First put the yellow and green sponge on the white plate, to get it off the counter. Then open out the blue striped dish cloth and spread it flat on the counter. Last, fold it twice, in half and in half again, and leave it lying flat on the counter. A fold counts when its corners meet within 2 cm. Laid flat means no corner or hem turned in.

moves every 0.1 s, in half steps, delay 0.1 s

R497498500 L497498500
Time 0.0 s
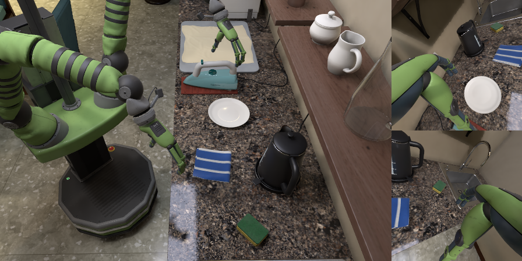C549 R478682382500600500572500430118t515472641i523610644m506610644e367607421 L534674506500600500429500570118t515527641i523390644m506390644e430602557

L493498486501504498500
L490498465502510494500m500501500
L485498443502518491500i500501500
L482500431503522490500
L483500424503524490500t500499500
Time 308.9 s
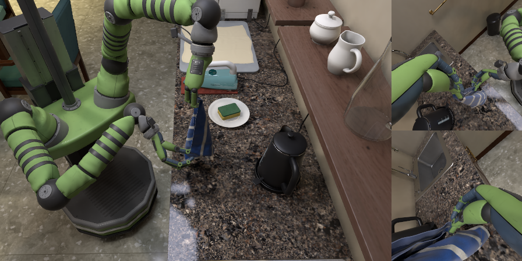C549 R498709405595531503484558420016t515526646i523556643m506558643e386709364 L502647413506597523521476595000t514465646i524452644m507451644e439611483

R498496506t500504500i500495500m500495500
R498496506m500495500
R499494507t500503500m500499500
Rt499500500i500498500m500499500
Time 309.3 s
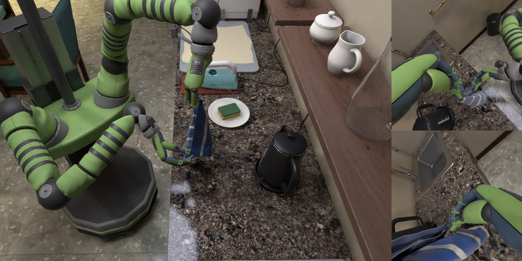C549 R498709406595531503484558420006t515531646i523551644m506552644e386709365 L502647413506597523521476595000t514465646i524452644m507451644e439611483

R499494504t499503499i500495500m500495500
Rm500495500
Rt500504499i500495500m500495500
Rt500505500i500494500m500495500
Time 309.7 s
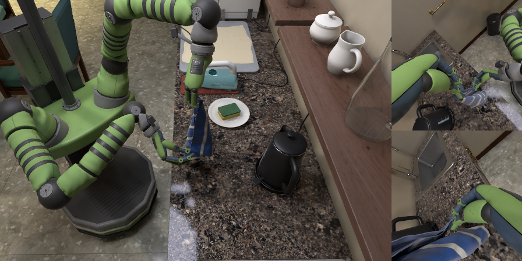C549 R498708406595531503484558420000t514533646i523548644m506548644e387709365 L502647413506597523521476595000t514465646i524452644m507451644e439611483

Rt501505499i499493499m500495500
Rt501500500m500494500
Rt501506500i498494497m500498498
R495496496t501512499i497491495m500497497
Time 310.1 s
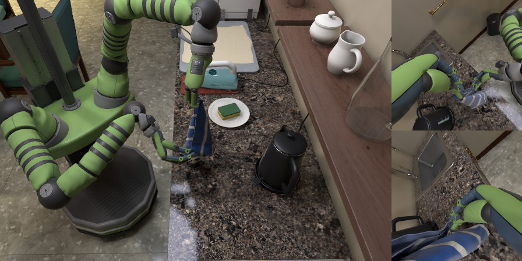C549 R498708406595531503484558420000t514533646i524545646m506545645e387709365 L502647413506597523521476595000t514465646i524452644m507451644e439611483

R489494491t502518498i496488494m500496496
R486490483
R481490479e480506486
R481488476
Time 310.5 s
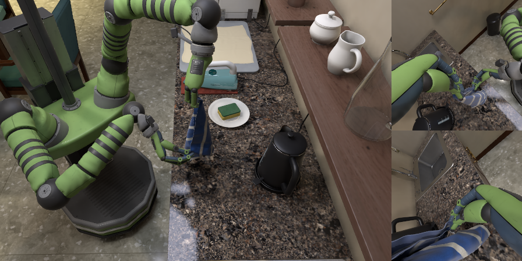C549 R497708405595531503484558420000t514534646i524545645m506545644e386708364 L502647413506597523521476595000t514465646i524452644m507451644e439611483

R481488476
R484488479
R487490481
R490494487
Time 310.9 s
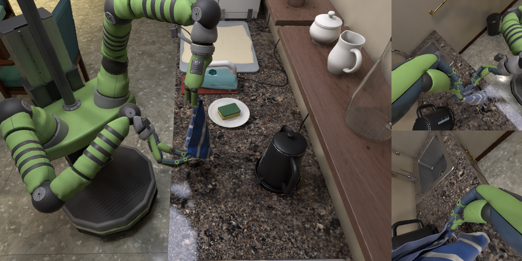C549 R495706401595531503484558420000t514534646i524545645m506545644e382709362 L502647413506597523521476595000t514465646i524452644m507451644e439611483

hold
hold
hold
hold
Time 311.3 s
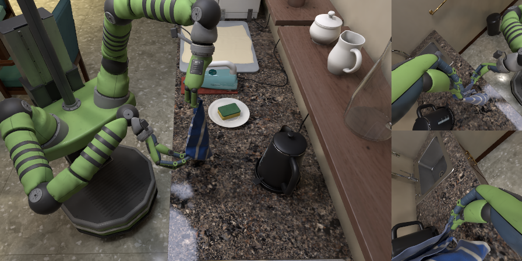C549 R494706400595531503484558420000t514534646i524545645m506545644e381708361 L502647413506597523521476595000t514465646i524452644m507451644e439611483

hold
hold
hold
hold
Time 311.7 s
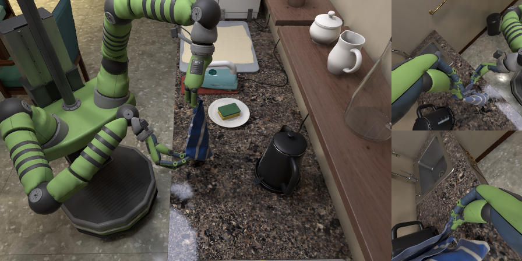C549 R494706400595531503484558420000t514534646i524545645m506545644e381708361 L502647413506597523521476595000t514465646i524452644m507451644e439611483

hold
hold
hold
hold
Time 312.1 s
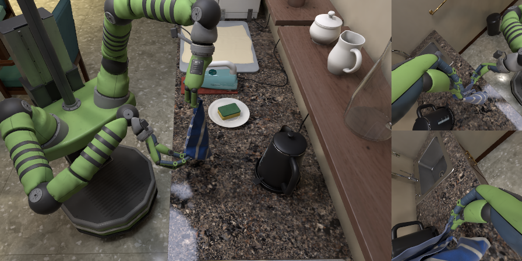C549 R494706400595531503484558420000t514534646i524545645m506545644e381708361 L502647413506597523521476595000t514465646i524452644m507451644e439611483

hold
hold
hold
hold
hold
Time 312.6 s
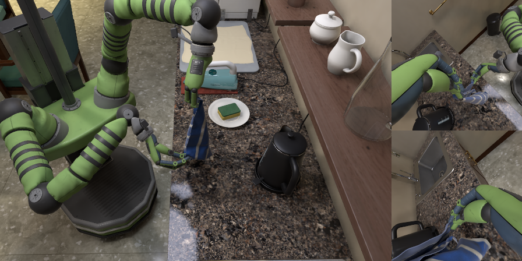C549 R494706400595531503484558420000t514534646i524545645m506545644e381708361 L502647413506597523521476595000t514465646i524452644m507451644e439611483

hold
hold
hold
hold
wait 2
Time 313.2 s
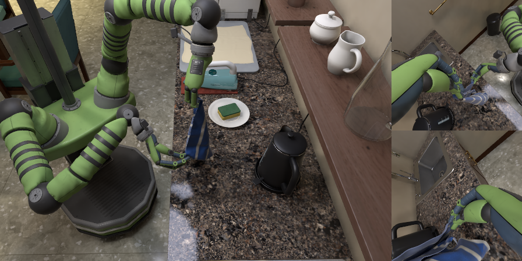C549 R494706400595531503484558420000t514534646i524545645m506545644e381708361 L502647413506597523521476595000t514465646i524452644m507451644e439611483

hold
hold
hold
hold
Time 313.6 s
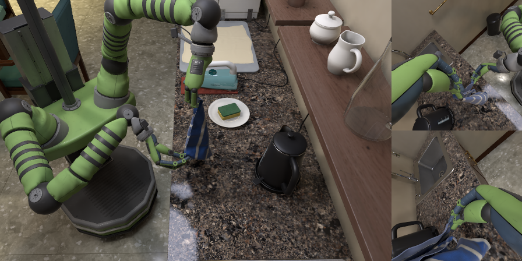C549 R494706400595531503484558420000t514534646i524545645m506545644e381708361 L502647413506597523521476595000t514465646i524452644m507451644e439611483

hold
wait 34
R498494496496494502500 L496498505500504500500
R498492490490490502500 L496498507498510499500
R497488482486484504500 L494498511498514499500
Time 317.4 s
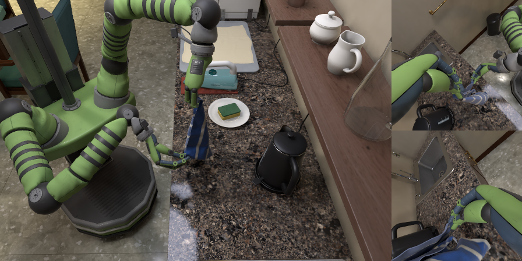C549 R494706400595531504484558420000t514534646i524545645m506545644e381708361 L502647413506597523521476595000t514465646i524452644m507451644e439611483

R497486479483482504500 L493500512497516497500
R496482476482480506500 L491500514497516497500
R496482476481478505500e467482480 L491500514496516499500
R498480475478478505500e467480480 L493500515496518499500e501492514
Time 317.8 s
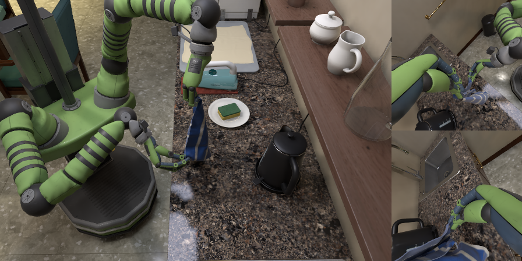C549 R494704397594534510490551415000t514534646i524545645m506545644e377705358 L502647415509597522529477593000t514465646i524452644m507451644e438610485

R499480473478476505500e467480480 L493500515496518499500e501494514
R500480474476474507500e468476482 L493502515497520497500
R499476473476474507500 L492502516497520497500e500496516
R497474472474472507500 L493502518497522497500
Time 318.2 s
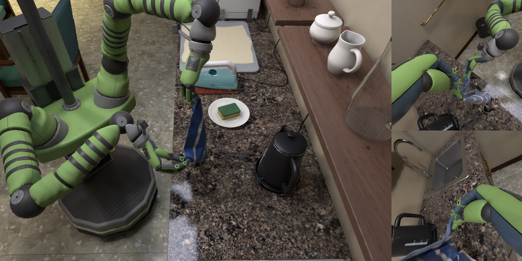C549 R493702393591539517500540408000t514534646i524545645m506545644e371702355 L501648416511598519538479590000t514465646i524452644m507451644e438608488

R497472472474472507500 L492500519494522498500
R497474472472472508500 L492502519494522498500
R499474473472470508500e467472486 L490504518494522498500
R499472473471470507500 L490506518495524496500
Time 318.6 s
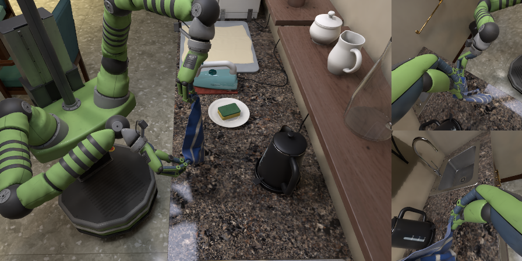C549 R493698389586545524513527405000t514534646i524545645m506545644e365696352 L500648419515598515548480586000t514465646i524452644m507451644e438607491

R498472475471468507500 L490506518495524496500
R499470476471468507500 L490506518495526496500
R501466477471468507500 L492506519496526499500
R502464478470468509500e480464496 L492506522496526499500
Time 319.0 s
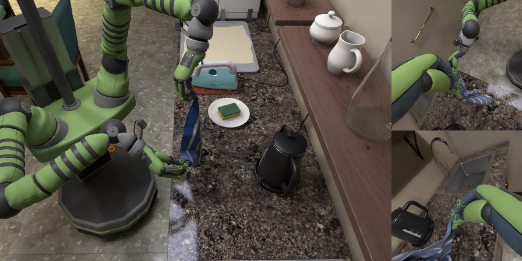C549 R493695385579553531528513405000t514534646i524545645m506545644e360691350 L499649421518598510558481579000t514465646i524452644m507451644e437604495

R501464480470468509500 L494508523496526499500
R500464482468468507500 L492508522495526496500
R500464482468468507500 L491508521495526496500
R501464483468466507500 L491510521495526496500
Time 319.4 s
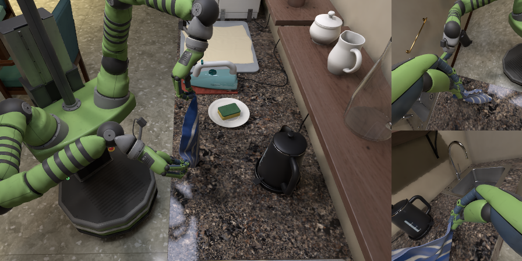C549 R493690381570563534544499410000t514534646i524545645m506545644e357685349 L498651424520598505569483570000t514465646i524452644m507451644e438605499

R501466483470466509500 L491512521494526498500
R501464486470466509500 L492512522494526498500
R502464488470466509500e502470507 L491514524494526498500
R500464490470468509500e506472508 L491512524495526496500
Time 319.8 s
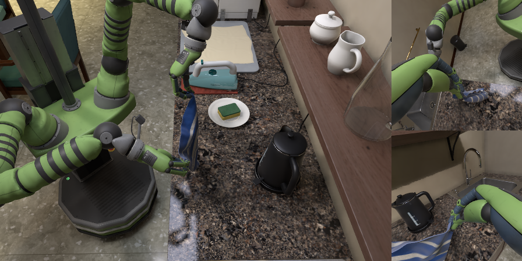C549 R493685379561572535560487421000t514535646i524545645m506545644e355678350 L497653426522597499578483560000t514465646i524452644m507451644e438604503

R502464491470468509500e511476509 L492514522495526496500
R502466494468468507500 L493514521497526497500
R504466495471468507500 L493514521496526499500
R503466497471468507500 L493516521496524499500
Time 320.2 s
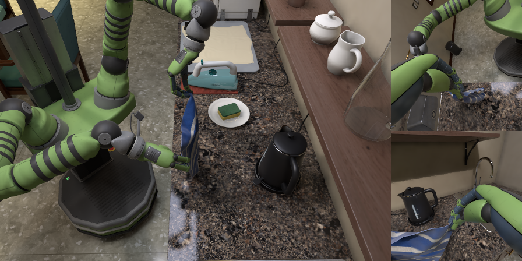C549 R492681377551580532574478436000t514535646i524545645m506545644e356673351 L496655429524597493586483549000t514465646i524452644m507451644e438603506

R503466497471470507500 L492516519494524498500
R501466498471470507500 L492516519495524496500
R502468501472472508500 L492516519495524496500
R502470501474472507500 L492516519497522497500
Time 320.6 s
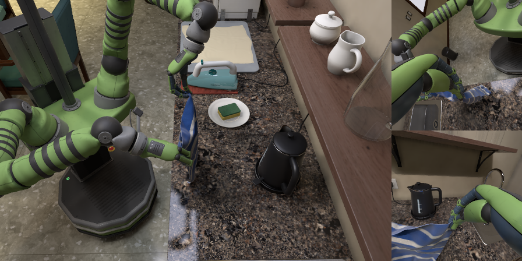C549 R493676376542587526584473454000t514535646i524545645m506545644e359669353 L495658432523596487591483537000t514465646i524452644m507451644e439602509

R501470506474472507500 L493516518496522499500
R499472504475474508500 L493516518496520499500
R499470507476474507500 L494516516496520499500
R502472507476476507500 L494516516497518497500
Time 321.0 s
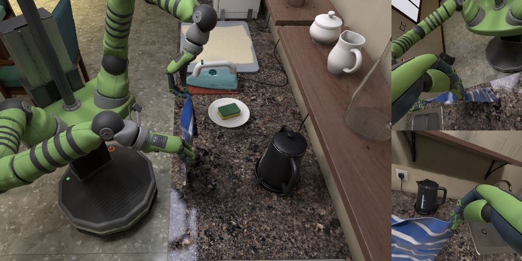C549 R493672375535592519591471472000t514535646i524545645m506545644e362666355 L495661434522596482595483526000t514465646i524452644m507451644e439602512

R501474508478476505500 L496516515497518497500
R501476508479478506500 L494514513497518497500
R501478508481480505500 L493514515497516497500
R502480510482482506500 L494512513497516497500
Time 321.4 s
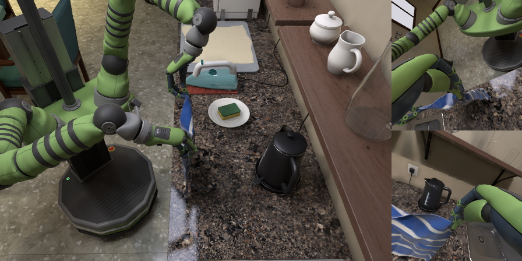C549 R493668376530595512595472487000t514535646i524545645m506545644e366663358 L494664436522595478597482517000t514465646i524452644m507451644e440602514

R501482508483482504500 L494512513497514497500
L495508509
hold
R497496503497498500500 L497500503500502500500
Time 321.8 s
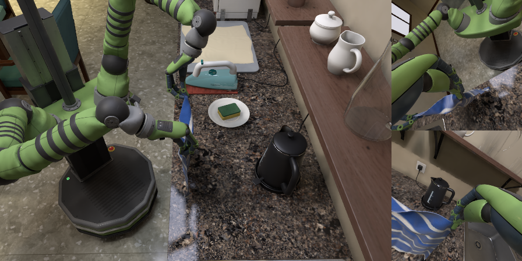C549 R493666377526596506596474499000t514535646i524545645m506545644e369661360 L493666438521594475598481509000t514465646i524452644m507451644e440602516

hold
hold
hold
hold
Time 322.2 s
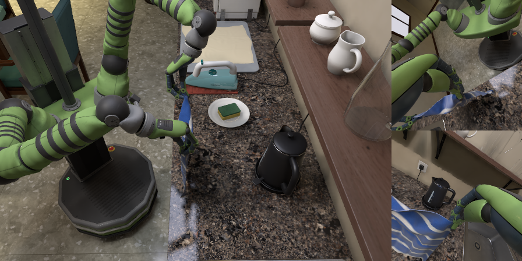C549 R493665377526596505597474500000t514535646i524545645m506545644e370661360 L493666438521594474598481509000t514465646i524452644m507451644e440602516

hold
L497498500
hold
hold
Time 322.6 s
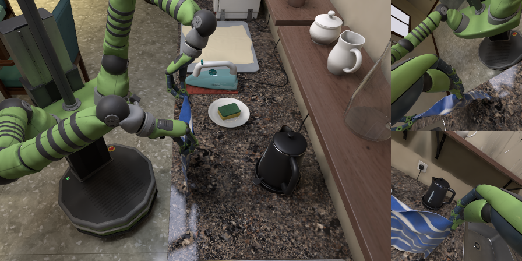C549 R493665377526596505597474500000t514535646i524545645m506545644e370661360 L493666438521594474598481509000t514465646i524452644m507451644e440602516

hold
hold
hold
hold
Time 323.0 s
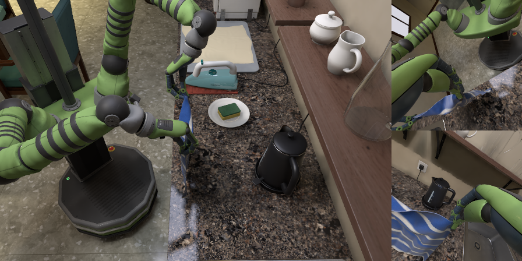C549 R493665377526596505597474500000t514535646i524545645m506545644e370661360 L493666438521594474598481509000t514465646i524452644m507451644e440602516

hold
hold
hold
hold
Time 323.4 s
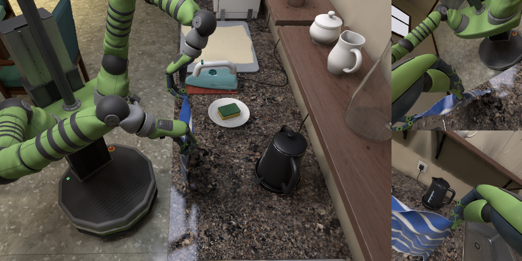C549 R493665377526596505597474500000t514535646i524545645m506545644e370661360 L493666438521594474598481509000t514465646i524452644m507451644e440602516

hold
hold
hold
hold
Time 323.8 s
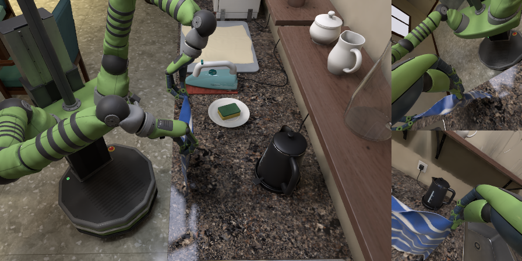C549 R493665377526596505597474500000t514535646i524545645m506545644e370661360 L493666438521594474598481509000t514465646i524452644m507451644e440602516

hold
hold
hold
hold
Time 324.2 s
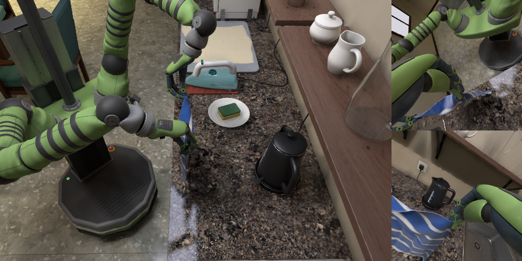C549 R493665377526596505597474500000t514535646i524545645m506545644e370661360 L493666438521594474598481509000t514465646i524452644m507451644e440602516

hold
hold
hold
hold
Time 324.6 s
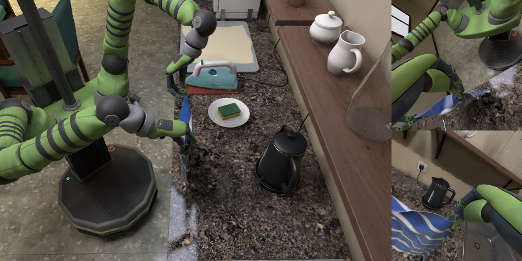C549 R493665377526596505597474500000t514535646i524545645m506545644e370661360 L493666438521594474598481509000t514465646i524452644m507451644e440602516

hold
hold
hold
hold
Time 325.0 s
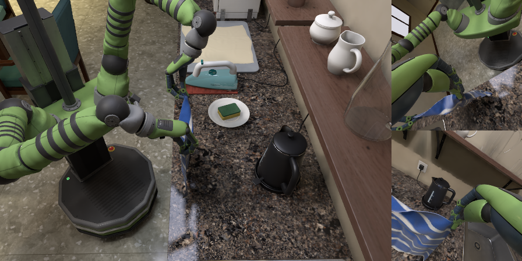C549 R493665377526596505597474500000t514535646i524545645m506545644e370661360 L493666438521594474598481509000t514465646i524452644m507451644e440602516

hold
hold
hold
hold
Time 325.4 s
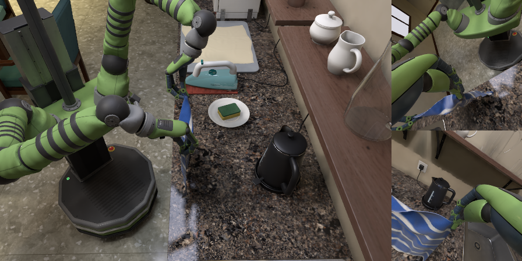C549 R493665377526596505597474500000t514535646i524545645m506545644e370661360 L493666438521594474598481509000t514465646i524452644m507451644e440602516

hold
hold
hold
hold
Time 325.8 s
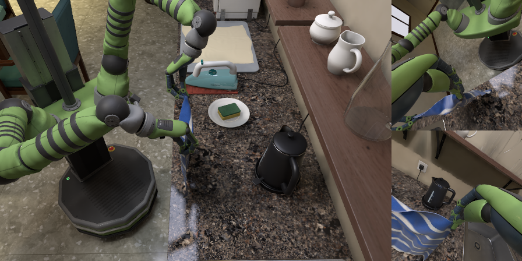C549 R493665377526596505597474500000t514535646i524545645m506545644e370661360 L493666438521594474598481509000t514465646i524452644m507451644e440602516

hold
hold
hold
hold
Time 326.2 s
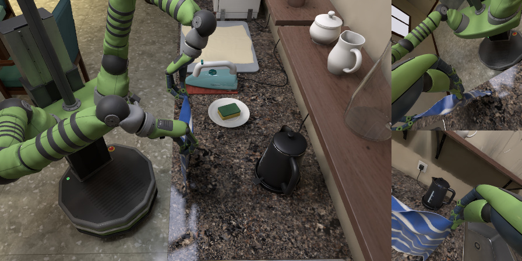C549 R493665377526596505597474500000t514535646i524545645m506545644e370661360 L493666438521594474598481509000t514465646i524452644m507451644e440602516

hold
hold
hold
hold
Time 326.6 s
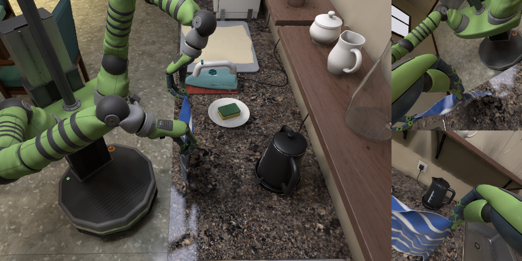C549 R493665377526596505597474500000t514535646i524545645m506545644e370661360 L493666438521594474598481509000t514465646i524452644m507451644e440602516

hold
hold
hold
hold
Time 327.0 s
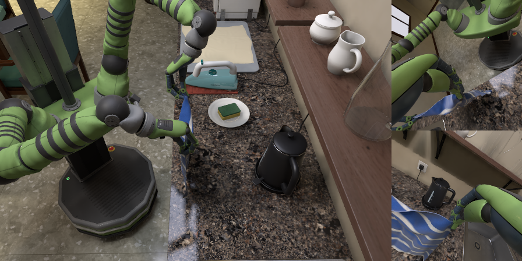C549 R493665377526596505597474500000t514535646i524545645m506545644e370661360 L493666438521594474598481509000t514465646i524452644m507451644e440602516

hold
hold
hold
hold
hold
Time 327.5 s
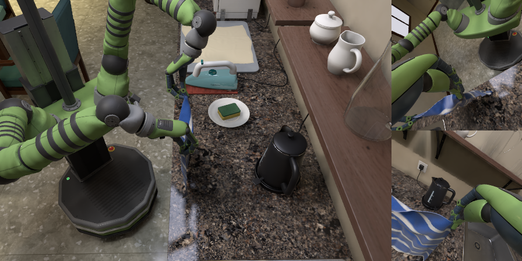C549 R493665377526596505597474500000t514535646i524545645m506545644e370661360 L493666438521594474598481509000t514465646i524452644m507451644e440602516

hold
hold
hold
hold
hold
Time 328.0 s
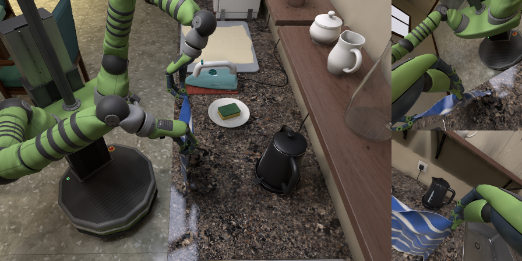C549 R493665377526596505597474500000t514535646i524545645m506545644e370661360 L493666438521594474598481509000t514465646i524452644m507451644e440602516

hold
hold
hold
hold
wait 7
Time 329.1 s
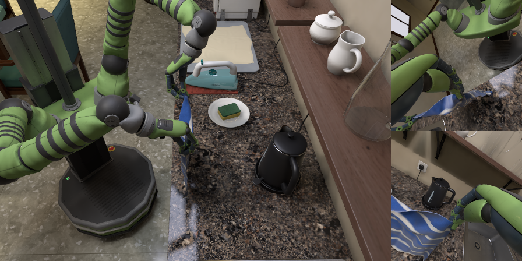C549 R493665377526596505597474500000t514535646i524545645m506545644e370661360 L493666438521594474598481509000t514465646i524452644m507451644e440602516

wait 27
R488498498 L487498503
R478498495 L478498505
R468498495 L466498506499500502500
R464498494e474508484 L462496508
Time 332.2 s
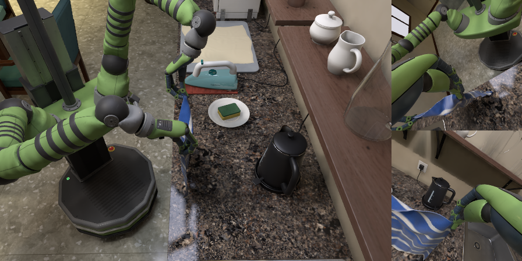C549 R492665376526596505597474500000t514535646i524545645m506545644e369661360 L492666438521594474598481509000t514465646i524452644m507451644e440601517

R461498494e473508483 L461496507
R461498494 L460498508
R458500494 L457500508500500503500
R457500496 L455500510
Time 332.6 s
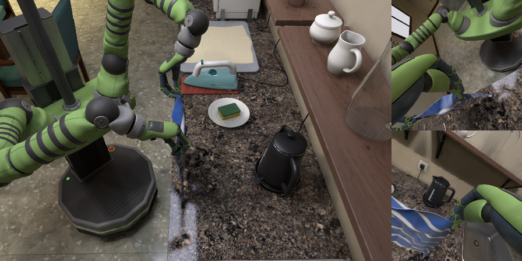C549 R486665375526596505596474500000t514535646i524545645m506545644e364662357 L487666438520594474598482509000t514465646i524452644m507451644e438600521

R454500496 L454502509
R454502496 L452504507
R450506501 L449508505500500503500
R448512501 L448512504
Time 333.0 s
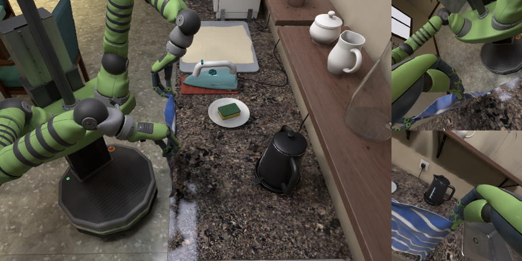C549 R480666374526596505596474500000t514535646i524545645m506545644e357662355 L480666440519595474598483509000t514465646i524452644m507451644e437600527

R448518504 L449518502500500503500
R452524502 L452524502
R462528502 L463526501500500503500
R473528501 L474530500
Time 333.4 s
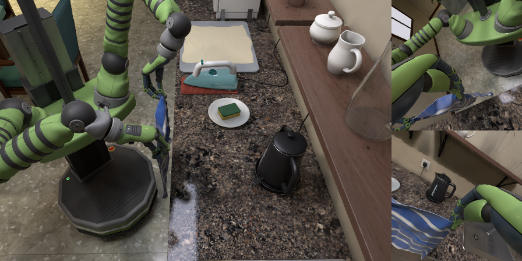C549 R472668374526596505596474500000t514535646i524545645m506545644e349664352 L472669440518595474598484509000t514465646i524452644m507451644e437600531

R483530502 L484530500
R489532501e490524490 L490534502
R492534501 L492536504
R493536502 L493538502
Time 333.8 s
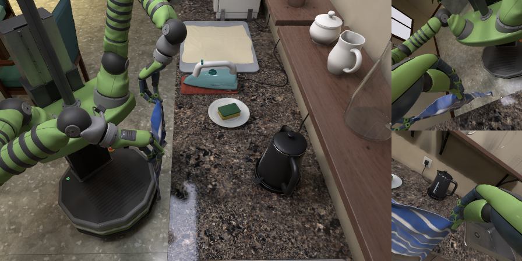C549 R469673374526596505596474500000t514535646i524545645m506545644e345666350 L468674440517595475598485509000t514465646i524452644m507451644e437599531

R496536502 L495538503
R496534502 L496534502
L497524503
R499512502 L499512502
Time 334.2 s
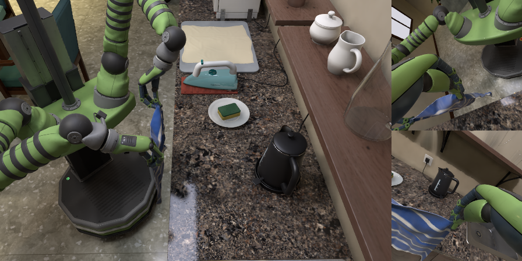C549 R468679374526596505597474500000t514535646i524545645m506545644e344670349 L468680440517595474598485509000t514465646i524452644m507451644e437599530

hold
hold
R506500502 L506500502500500497500
R514500501500500497500 L516500503
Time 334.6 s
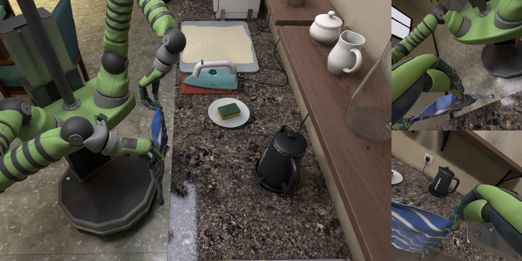C549 R468681374526596505597474500000t514535646i524545645m506545644e343671348 L468682440517595474598485509000t514465646i524452644m507451644e437599530

R523502503 L524502502
R529502503499500494500 L529502503500500497500
R532502503 L532502503499500494500
R532502503499500494500 L534502502
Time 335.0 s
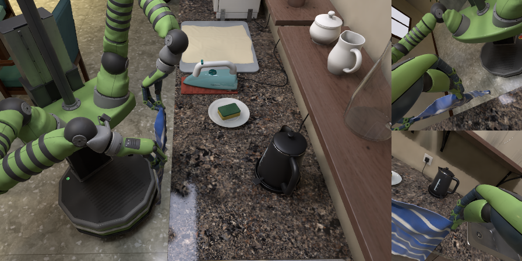C549 R471681374527596505596473500000t514535646i524545645m506545644e346671349 L471682440518595474598484509000t514465646i524452644m507451644e437599528

R534504502 L534502502499500494500
R534506500499500494500 L536504501499500494500
R537506499499500494500 L536504501499500494500
R537506502501500493500 L538506501501500493500
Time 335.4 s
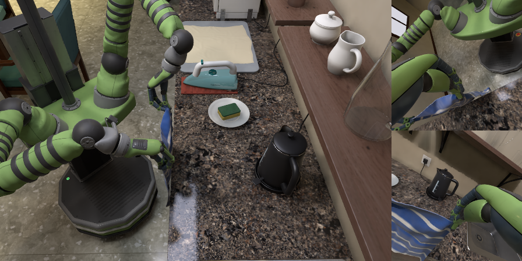C549 R477682374530595505596470500000t514535646i524545645m506545644e350672349 L477683440521594474598481509000t514465646i524452644m507451644e438599526

R540508502499500492500e530520504 L539508503501500493500
R539512503499500492500e530522504 L540510502501500493500
R539512503499500492500e530522504 L542512503501500493500
R540512502499500492500 L543514504499500494500
